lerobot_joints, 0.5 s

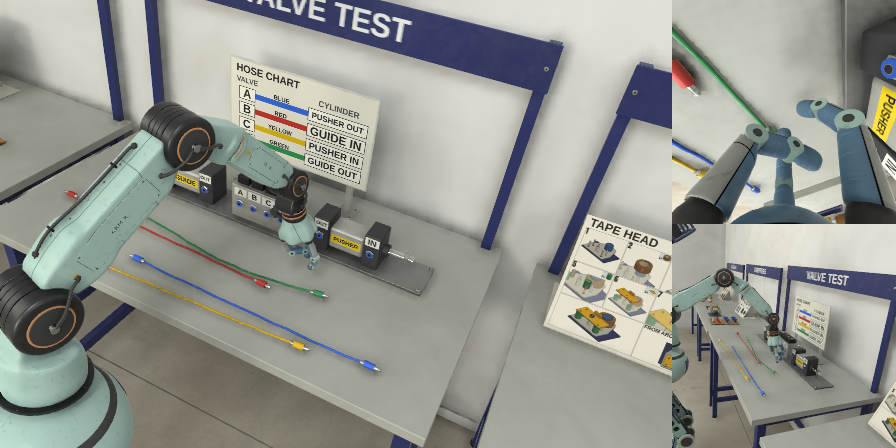R joints 16 41 85 -9 37 41, 576 -200 60, 15 -17 -97, 63 -75 22, 35, tips 0 29 102, 21 12 146, -21 12 147. Torso joints 291. Base. Camera -435 -690 1032, 74 30 -60, 45 -89 11
{"j1.pos": 15.8, "j2.pos": 41.1, "j3.pos": 85.2, "j4.pos": -8.9, "j5.pos": 36.7, "j6.pos": 41.0, "grip.pos": 25, "thumb_x.pos": 0.0, "thumb_y.pos": 28.8, "thumb_z.pos": 102.0, "index_x.pos": 20.9, "index_y.pos": 12.2, "index_z.pos": 146.5, "middle_x.pos": -20.8, "middle_y.pos": 12.2, "middle_z.pos": 146.9, "t1.pos": 290.8, "forward.pos": 0.0, "left.pos": 0.0, "turn_left.pos": 0.0}

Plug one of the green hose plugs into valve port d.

{"j1.pos": 18.8, "j2.pos": 42.4, "j3.pos": 86.4, "j4.pos": -12.7, "j5.pos": 36.8, "j6.pos": 58.9, "grip.pos": 25, "thumb_x.pos": 0.0, "thumb_y.pos": 28.7, "thumb_z.pos": 102.1, "index_x.pos": 21.0, "index_y.pos": 12.2, "index_z.pos": 146.4, "middle_x.pos": -20.2, "middle_y.pos": 11.7, "middle_z.pos": 146.8, "t1.pos": 290.9, "forward.pos": -0.2, "left.pos": 0.1, "turn_left.pos": 0.0}
